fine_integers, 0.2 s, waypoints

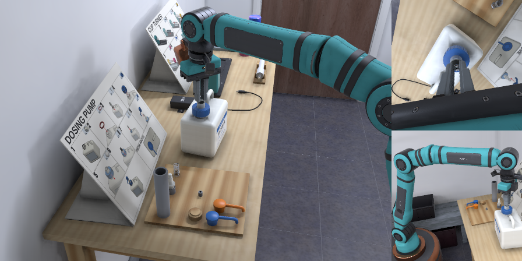R 793 -194 196, 0 0 -100, 53 85 0, 11. Camera 297 756 815, 39 -72 -57, -88 -47 -1
79294,-19420,19638,-8593,-30205,-13,1108

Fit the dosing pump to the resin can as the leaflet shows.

79195,-19468,19358,-8596,-30226,2,984
